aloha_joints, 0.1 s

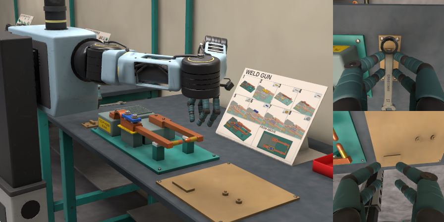R joints 85 73 -80 118 -80 100 -32, 374 -288 197, -17 4 -98, -20 -98 0, 25, tips 19 -21 131, 19 21 132, -19 20 131, -19 -20 131. L joints 97 85 -114 102 -92 73 101, 410 440 77, 0 -3 -100, 10 99 -3, 11, tips 18 15 130, 19 -13 131, -19 -13 131, -19 14 131. Torso joints 767. Base. Camera -561 -1276 611, 60 75 -27, 78 -63 1
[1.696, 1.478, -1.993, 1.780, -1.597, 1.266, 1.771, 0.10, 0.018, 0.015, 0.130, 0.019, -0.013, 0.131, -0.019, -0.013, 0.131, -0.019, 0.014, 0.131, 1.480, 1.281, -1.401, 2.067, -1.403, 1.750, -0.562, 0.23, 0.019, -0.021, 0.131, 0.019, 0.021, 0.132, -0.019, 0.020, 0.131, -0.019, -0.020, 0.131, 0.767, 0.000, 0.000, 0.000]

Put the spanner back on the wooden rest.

[1.771, 1.495, -1.903, 1.824, -1.564, 1.431, 1.651, 0.00, 0.018, -0.002, 0.123, 0.019, 0.014, 0.115, -0.019, 0.013, 0.116, -0.019, -0.013, 0.116, 1.480, 1.281, -1.401, 2.067, -1.404, 1.750, -0.563, 0.23, 0.019, -0.021, 0.131, 0.019, 0.021, 0.132, -0.019, 0.020, 0.131, -0.019, -0.020, 0.131, 0.767, 0.000, 0.000, 0.000]
